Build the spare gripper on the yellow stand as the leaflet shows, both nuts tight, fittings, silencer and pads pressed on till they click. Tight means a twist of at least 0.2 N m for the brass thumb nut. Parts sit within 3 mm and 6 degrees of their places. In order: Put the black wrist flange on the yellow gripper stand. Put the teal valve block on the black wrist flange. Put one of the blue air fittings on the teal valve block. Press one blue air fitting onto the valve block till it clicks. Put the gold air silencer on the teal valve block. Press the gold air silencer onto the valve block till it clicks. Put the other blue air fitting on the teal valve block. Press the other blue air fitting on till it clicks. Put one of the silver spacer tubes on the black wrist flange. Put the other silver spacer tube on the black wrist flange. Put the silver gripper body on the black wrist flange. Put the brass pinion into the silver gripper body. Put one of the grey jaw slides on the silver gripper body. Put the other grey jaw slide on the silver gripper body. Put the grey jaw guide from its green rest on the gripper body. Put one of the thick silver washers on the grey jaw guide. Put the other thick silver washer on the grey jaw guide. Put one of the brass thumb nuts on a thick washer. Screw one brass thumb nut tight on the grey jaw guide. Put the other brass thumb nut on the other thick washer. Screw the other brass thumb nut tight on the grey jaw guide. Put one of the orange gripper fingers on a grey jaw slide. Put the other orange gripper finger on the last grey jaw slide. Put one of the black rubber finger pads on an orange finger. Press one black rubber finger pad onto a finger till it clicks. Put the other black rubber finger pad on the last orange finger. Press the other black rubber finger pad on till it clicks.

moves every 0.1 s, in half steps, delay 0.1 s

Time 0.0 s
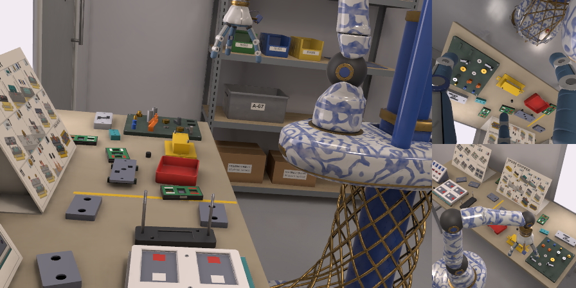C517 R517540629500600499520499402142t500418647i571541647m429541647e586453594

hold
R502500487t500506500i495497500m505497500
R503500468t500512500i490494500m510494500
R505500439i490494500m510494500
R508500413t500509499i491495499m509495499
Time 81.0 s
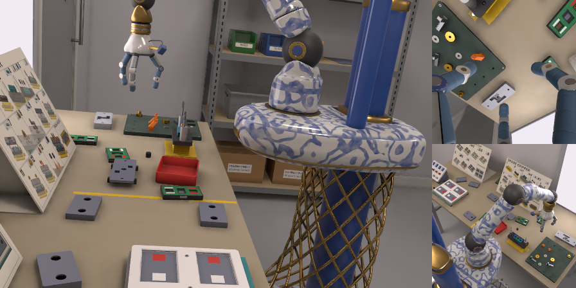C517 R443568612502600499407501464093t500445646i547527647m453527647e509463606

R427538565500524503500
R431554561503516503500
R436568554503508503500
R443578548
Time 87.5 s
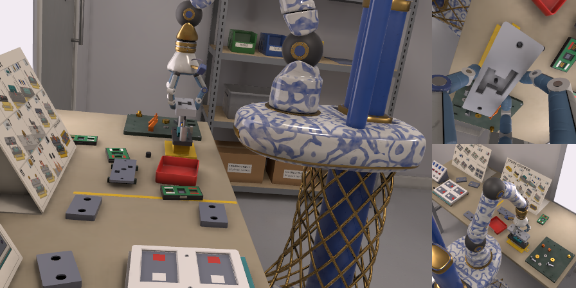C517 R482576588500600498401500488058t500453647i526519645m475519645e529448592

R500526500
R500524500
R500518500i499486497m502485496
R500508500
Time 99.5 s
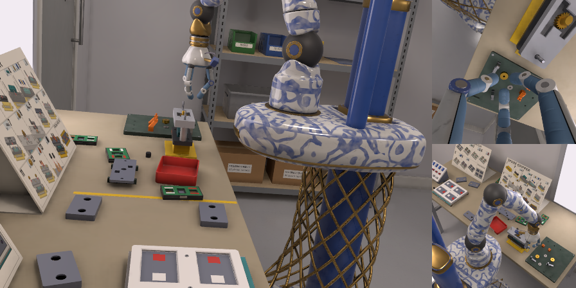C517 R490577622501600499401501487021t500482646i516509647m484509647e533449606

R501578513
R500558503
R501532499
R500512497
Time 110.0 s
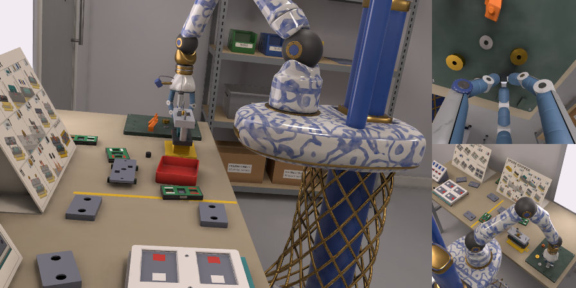C517 R479600650500600499502501600013t500486647i513507647m488507647e511469621

Rt500505500i495497500m505497500
R501500499t500500499i499499499m506497499
Rt500503498i495497497m505497497
R500498500t500506496i491495494m508495494
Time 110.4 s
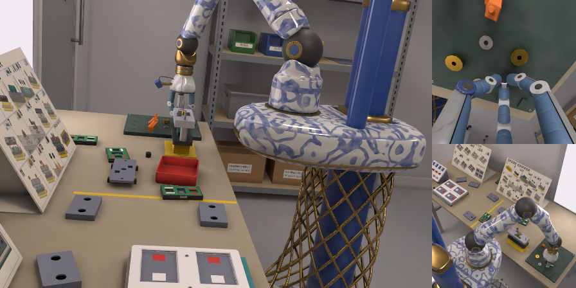C517 R479600650500600499502501600009t500486647i512506647m491505648e511469621

R500480500t500508497i490495495m507496495
R500458500
R500428500i491494495
R500404500501498499500t500506497
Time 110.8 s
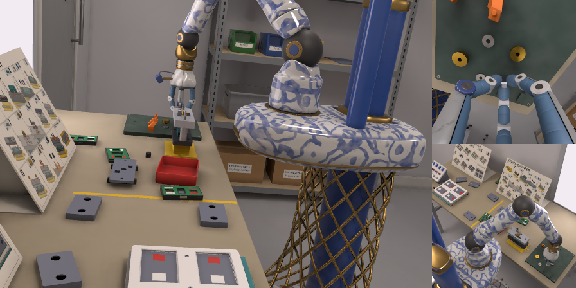C517 R479588650500600499501501600007t500488647i510507647m491505646e515463617

R503396495501492499500t500507497i491492495m507496496
R504396486500480500500t500508496i490492494m508495495
R506414468500456503500t500509496i489491493m509495495
R510436451500430503500
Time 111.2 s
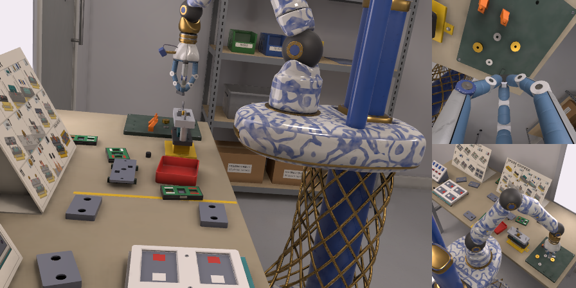C517 R480569646498600500483500599007t500488647i510506647m492505646e528452608

R512466441500416503500
R511488437501410504500i489491493
R512498436504408504500
R512500436504410504500
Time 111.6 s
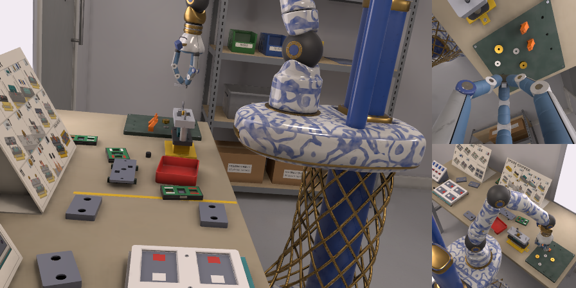C517 R483565631494600500420495560007t500488647i510506647m492505646e537447602

R511500437504410504500
R512500438504410504500
R514500437505410506500i490490493
R511498437507410505500
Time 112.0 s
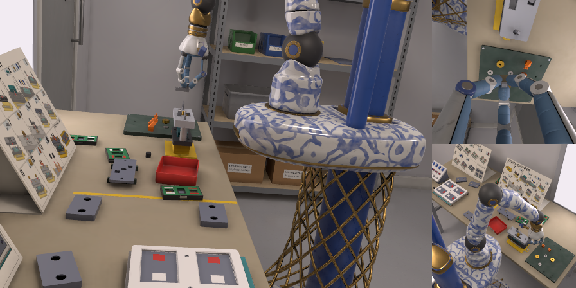C517 R485565619490600499401490503007t500488647i510506647m492505646e543444597

R511498437508410506500
R511500437508410506500
R512500436510410505500
R511502437511412506500
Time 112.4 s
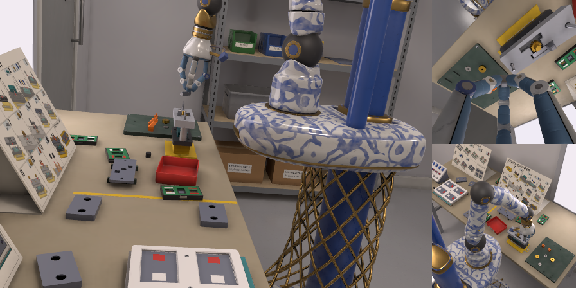C517 R488565605487599499422489438006t500488647i511506647m492505646e549442591

R510512443511418506500
R509524449510428505500
R506534468505454503500
R502538487501480501500t500509495i490490493m507496496
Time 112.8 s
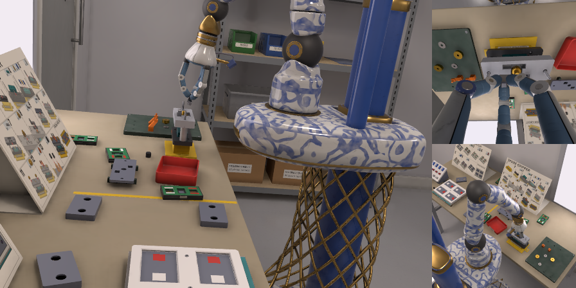C517 R489570594483599498464492407006t500488647i511506647m492505646e548442590

R500524497e475506523
Re492502512
Rt501508496i491491494m505497497
Rt500507497i493492495m503498499
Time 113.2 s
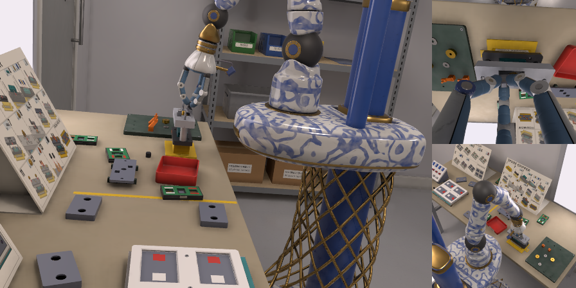C517 R490573594483599498466492406007t500488646i511506647m492505646e545443592

R499500501499502499500
R499506501497510494500i492492494
R497510500498518491500
R497510500497514494500
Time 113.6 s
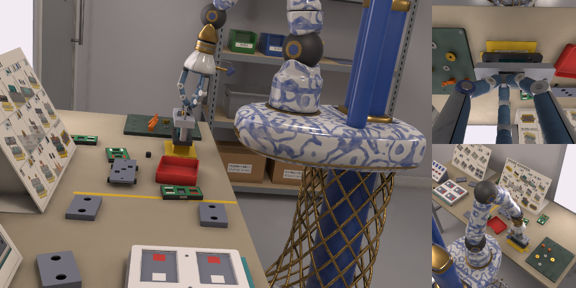C517 R489574594487599497459492409007t500487647i511506647m491505647e542444594

R500508500
hold
R500502500
R503500500
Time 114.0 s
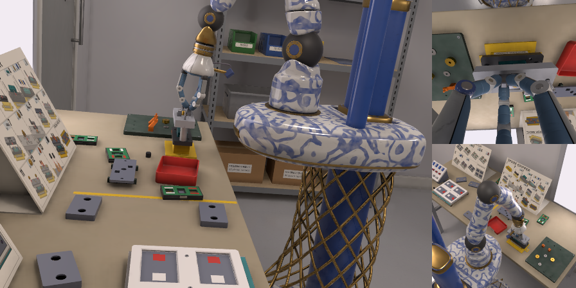C517 R489576594488599497457492410007t500487647i511506647m491505647e540444595

R503500500501500499500
R500502500502500493500t501508496i492492495
R497504500501500489500
R494506500502500485500
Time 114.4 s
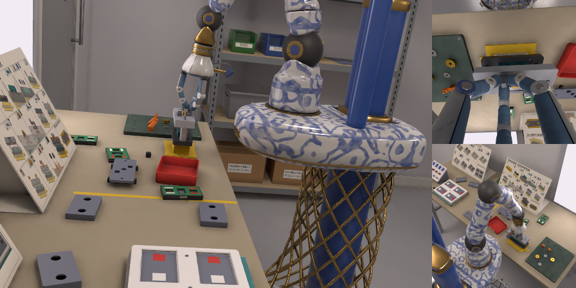C517 R489576594492600498457494410007t500488647i511506647m491505647e538445595

R492508500504500480500
R492508500504500480500
R494506500502500485500
R497504500
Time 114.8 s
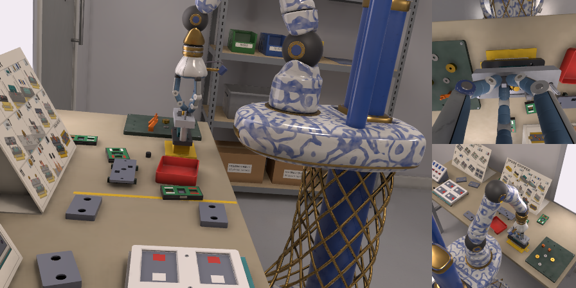C517 R488578594506600500457503410007t500488646i511506647m491505647e531448597

hold
hold
Rt501506497i494494496m502498498
Rt500502499i498498499m501499500
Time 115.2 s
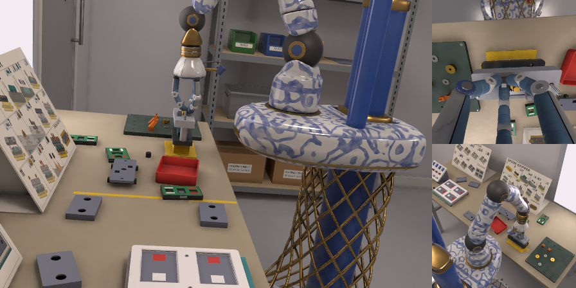C517 R488578594506600500457503410007t500488646i511506647m491505647e530448597

Rt500499500i501500500m499500500
Rt500499500i501501500m499501500
R500500500499500499500t500498500i502501500m498501500
Rt500498500i502501500m497502500
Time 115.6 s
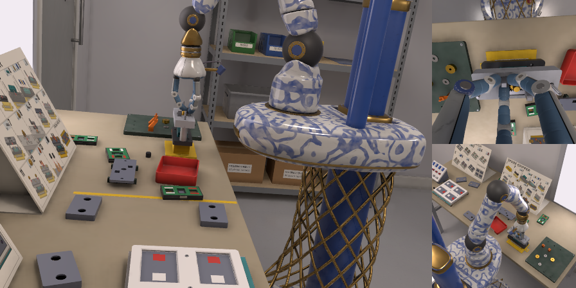C517 R488578594507600500457503410011t500486647i512507647m490506647e530448597

Rt500496500i504502500m496502500
Ri503501500m496502500
Rt500499500i502501500m496502500
hold
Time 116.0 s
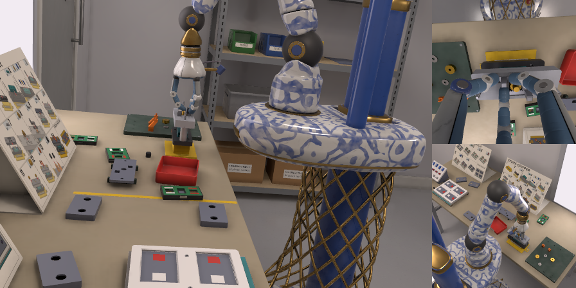C517 R488578594507600499457502410019t500482647i516509647m486508647e530448597

R500498500
R501484499i499500500
R497468494500502500500t500498500i501501500m498501500
R486462472501516501500t500492500i506504500m493504500
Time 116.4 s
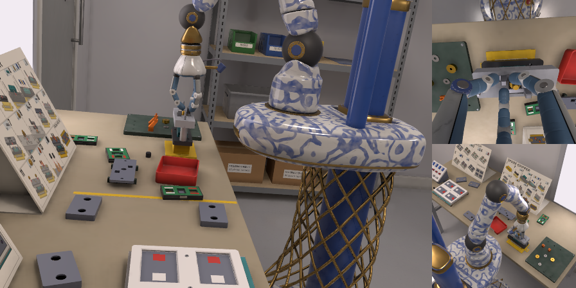C517 R488573592507600500455503411021t500482647i516509647m484509647e533447596

R473464449503532503500t500487500i511507500m489506500
R460478428503544503500t500483500i515509500m485508500
R455494417501550501500t500482500i516509500m484509500
R453500414500552503500t500482500i517510500m483510500
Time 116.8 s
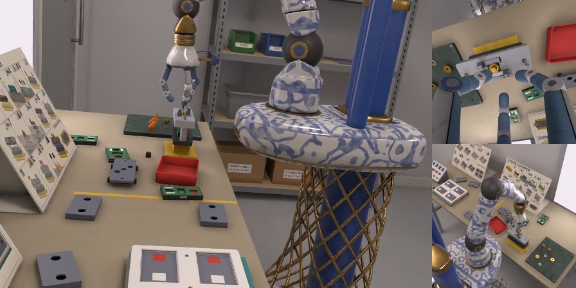C517 R480570579505600500431504428053t500465647i529517647m471517647e531447590

R454500412501552504500t500482500i517510500m483510500
R453500411501554504500t500482500i517510500m483510500
R453502411500552506500i512507499
R454510415498546504500
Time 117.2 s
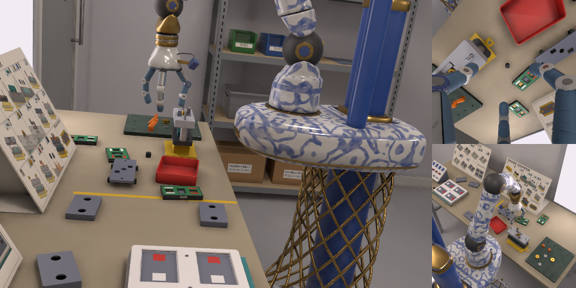C517 R469570557503600501406503465098t500443647i549529647m451528647e522451582

R455520417498542504500
R458536423498532504500
R460550428498522504500
R463562434499512501500
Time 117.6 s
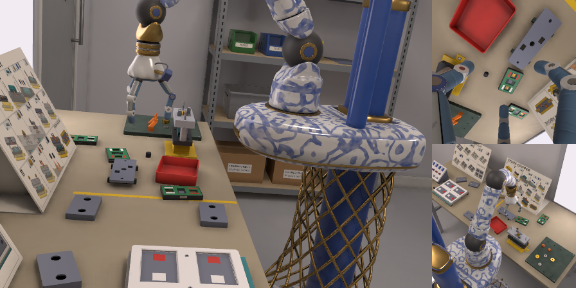C517 R460577541501600500401501486101t500442647i551530646m449529647e511459572

R467570439499504501500
R469572444
R472570450
R478554461
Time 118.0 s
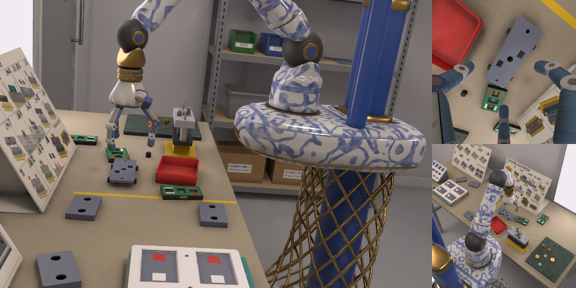C517 R453594528502600500401502488101t500442647i551530646m449529647e500473562

R485536474
R492516488
R499506499
hold
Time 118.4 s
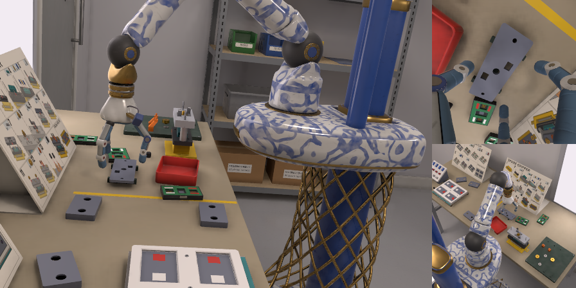C517 R452598525501600500401501488101t500442647i551530646m449529647e498477559

hold
hold
hold
R500512500
R500526500
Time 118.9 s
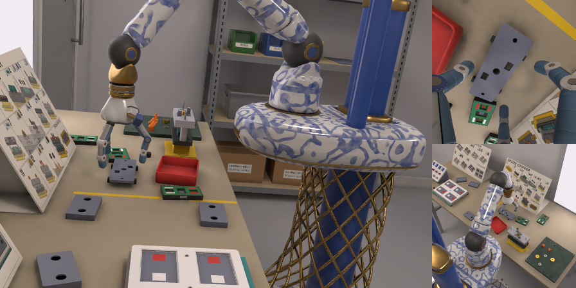C517 R452600525501600500401501488101t500442647i551530646m449529647e497478559

R500530500
R500528500t500504500i497498500m502499500
R500522500t500510500i492495500m507496500
R500512500t500513500i489494500m510495500
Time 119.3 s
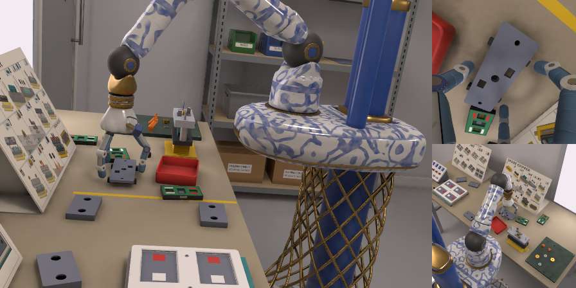C517 R452605525501600500401501488091t500448647i547527646m453527647e495481557

R500504500t500509499i489494500m510494499
Rt500493499i490494500m510494499
Rt500490500i490494500m510494500
Rt500504500i497498500m503498500
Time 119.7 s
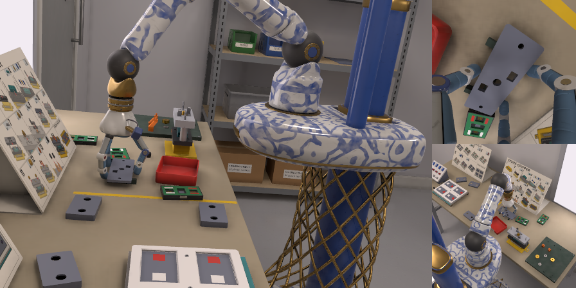C517 R451606525501600500401501488077t500445647i536522647m464522646e495482557

Rt500514499i495496499m505496499
Rt500518498i492494498m508494498
Rt500514498i490492497m510493497
Rt500514498i489491497m510492497
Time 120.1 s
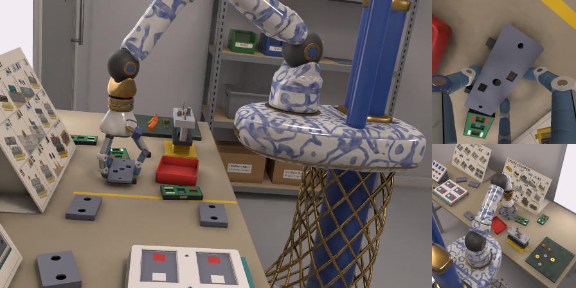C517 R452606525501600500401501488066t500454646i532522646m467521646e495482557

Rt500514498i492491498m508492498
R500486500i494491498m506492499
R500468500m505492499
R501440501e517466519
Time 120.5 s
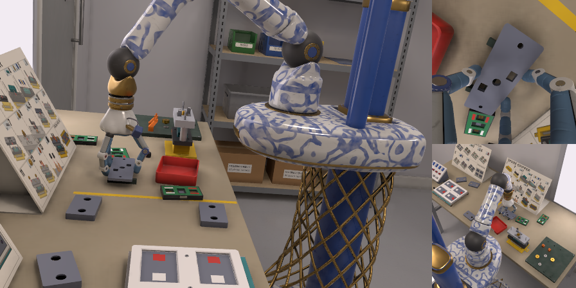C517 R452601525501600500401501487064t500454646i530521646m470521646e496480558

R501414501
R501400504i496490498m504491498
R504396507
R513406523
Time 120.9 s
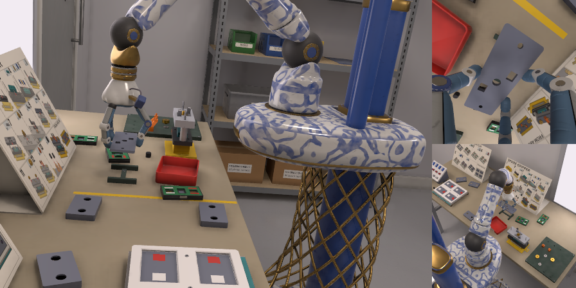C517 R452579526500600499401500487064t500454646i530521646m470521646e504468563

R523418547
R532442568
R539468583m503490499
R544488589i493493498m506493498
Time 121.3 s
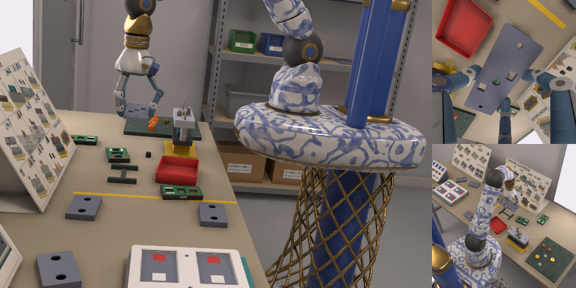C517 R459569540500600499401500487064t500454647i530521646m470521646e515456573

R546496593
R547498595
R546500593
R546502593500500497500
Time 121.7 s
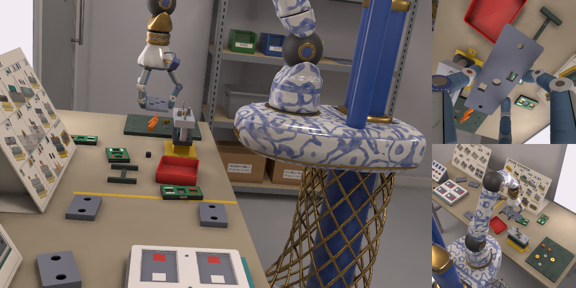C517 R469569560500600499401500487063t500454647i529522646m470521646e525450581

R546502593i495491498
R546506593
R544510592
R535510573
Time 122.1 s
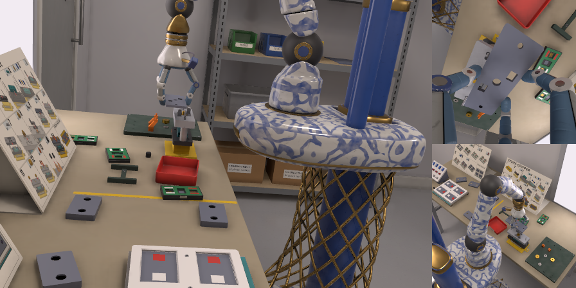C517 R479570581501600498401500487063t500454647i529521646m470521645e532446588

R525510550
R514506528
hold
hold
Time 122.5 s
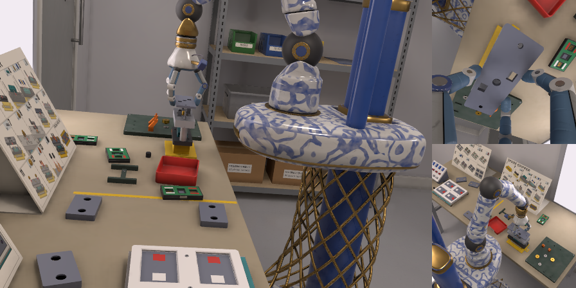C517 R482572588501600499401501487063t500454647i529521646m470521645e534446589

hold
hold
R501506501501502499500
R501512501i496490498m505492498
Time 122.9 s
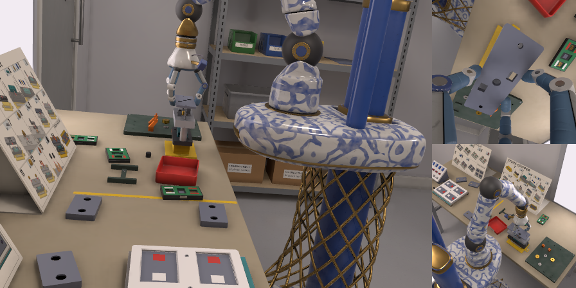C517 R482572588501600499401501488063t500454647i529521646m470521645e533446589

R500512500
R500510500501500501500
R500508500
R500504500
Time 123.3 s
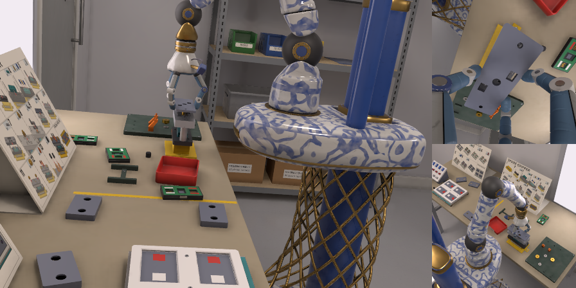C517 R482575588501600500401501488063t500454647i529521646m471521645e531447589

R500502500
hold
hold
hold
R500506500m504491498
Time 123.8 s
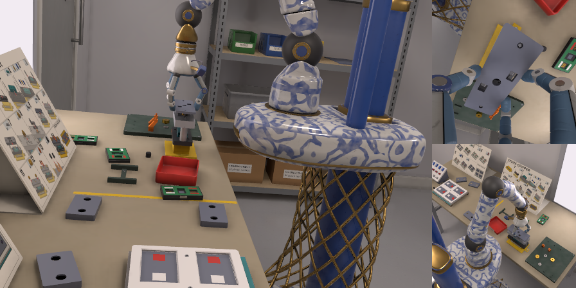C517 R482575588501600500401501488063t500454647i529521646m471521645e531447589

R500514500499500499500
R501520501
R501520501
R500514500
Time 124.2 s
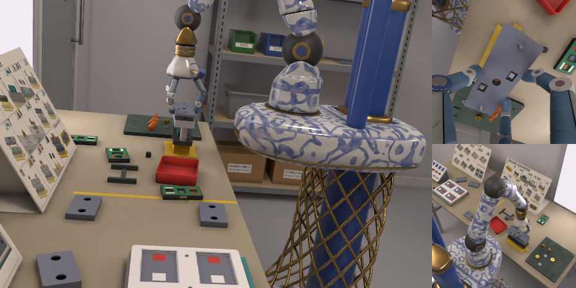C517 R483579588502600499401502488063t500454647i529521646m470521645e527449590

R500508500
R500504500
hold
hold
Rt500511499i497494499m503495500
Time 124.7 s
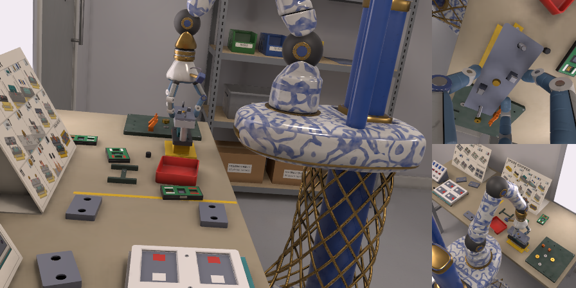C517 R483580588502600499401502488063t500454647i529521646m471521645e526449590

Rt500502502i508501503m492501503
Rt500482504i520508505m478509505
Rt500468501i536517502m463518502
R500502500t500470498i535518498m469516499
Rt500482497m481510497
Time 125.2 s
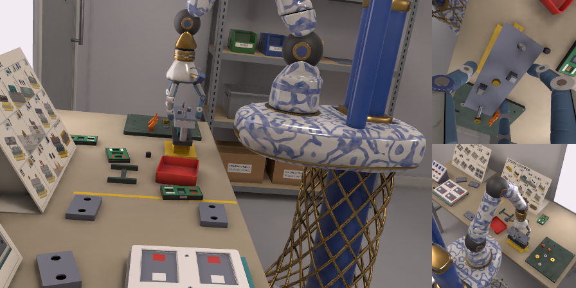C517 R482581588502600499401502488115t500431650i554532651m445533650e526449590

Rt500492498m490505497
Rm494503498
Rt500497499
Rt500498499
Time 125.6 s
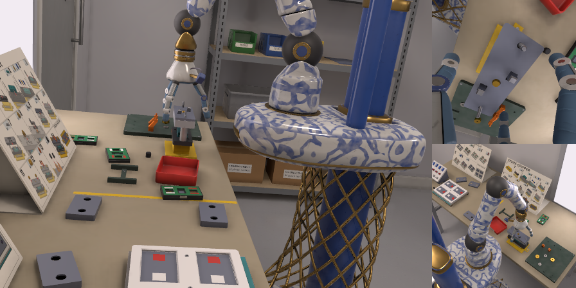C517 R483581588502600499401502488142t500419647i570541647m430540647e526449590

R500490500
R500476500t500501500
R502466514500510500500t500507500i495497500m505497500
R505462541500524500500t500512500i490494500m510494500
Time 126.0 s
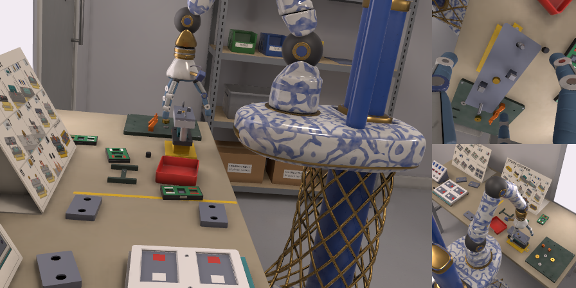C517 R483577588502600499401501489142t500418647i570541647m429541647e530447590

R507470568500538500500t500512500i490494500m510494500
R511486587500550500500t500510500i491494500m510494500
R509502594500552500500t500507500i490494500m510494500
R509512594501548501500t500505500i490494500m510494500
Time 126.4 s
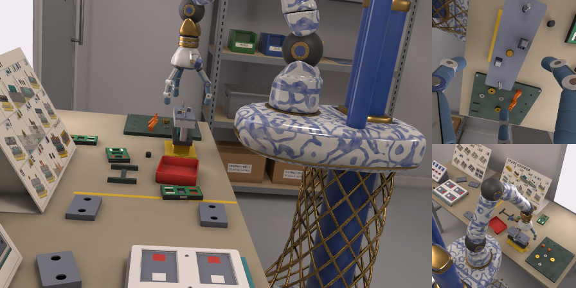C517 R484573607501600498403501526116t500434647i557533647m443533647e533447594

R509524591503542500500t500505500i490495500m510494500
R509540586501532499500t500506500i490495500m510494500
R507554580503520500500t500507500i490494500m510494500
R507564571501510501500t500508500i490494500m510494499e458536561
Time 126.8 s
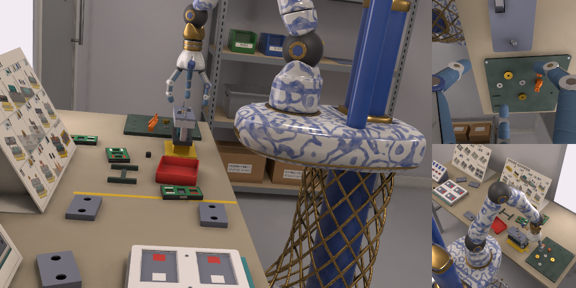C517 R486579624501600499412501548096t500439647i546527647m454526647e526451603

R506570564501504501500t500509500i490494496m510494495
R506574561t500509500i490494491m511494491
R504564550t500509500i490494487m511494487
R502544533t500510497i490494489m510495490
